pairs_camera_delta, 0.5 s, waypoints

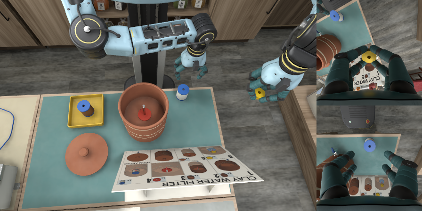R 118 -128 735, -4 40 92, 100 -4 6, 64, tips 19 -40 131, 19 40 131, -19 40 131, -19 -40 131. L 290 -37 537, -3 40 92, 95 30 -10, 4, tips 20 8 129, 19 -12 130, -19 -13 130, -19 11 130. Base. Camera 818, 3 -40 -92

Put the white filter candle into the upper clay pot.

R: position x=-2 y=+30 z=+69 rotation rx=-0.2 ry=+0.6 rz=-0.4 grip=+1 thumb thumb_x=+0 thumb_y=+0 thumb_z=+0 index index_x=+0 index_y=+0 index_z=+0 middle middle_x=+0 middle_y=+0 middle_z=+0 ring ring_x=+0 ring_y=-1 ring_z=+0 | L: position x=+0 y=+0 z=+0 grip=-4 thumb thumb_x=-1 thumb_y=-7 thumb_z=-3 index index_x=+0 index_y=+12 index_z=-6 middle middle_x=+0 middle_y=+14 middle_z=-6 ring ring_x=+0 ring_y=-14 ring_z=-7 | base forward=+0 left=+0 turn_left=+0.0
